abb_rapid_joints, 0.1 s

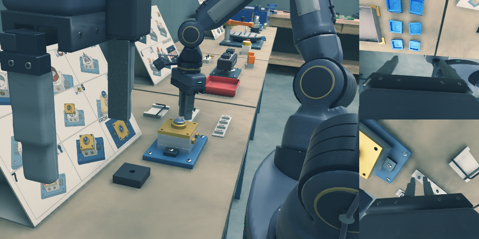R joints 23 20 12 114 -33 47 -34, 392 -309 44, 0 0 -100, 71 -70 0, 20. L joints -9 -11 -19 97 -23 90 -11, 303 385 283, 0 0 -100, 0 -100 0, 110. Torso joints 530. Base. Camera 167 624 402, 23 -90 -36, -96 -27 7
T_ROB_R: MoveAbsJ [23.4,20.5,11.9,114.0,-33.3,46.6,-34.2], vmax, fine, tool0;
T_ROB_R: g_MoveTo 19.8;
T_ROB_L: MoveAbsJ [-8.7,-11.1,-19.5,97.0,-23.4,89.6,-11.2], vmax, fine, tool0;
T_ROB_L: g_MoveTo 110.0;
Set_torso [530.0];
Set_base [0.0,0.0,0.0];

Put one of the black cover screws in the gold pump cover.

T_ROB_R: MoveAbsJ [23.4,21.6,11.4,114.2,-34.2,45.3,-33.6], vmax, fine, tool0;
Set_base [0.2,0.2,0.0];
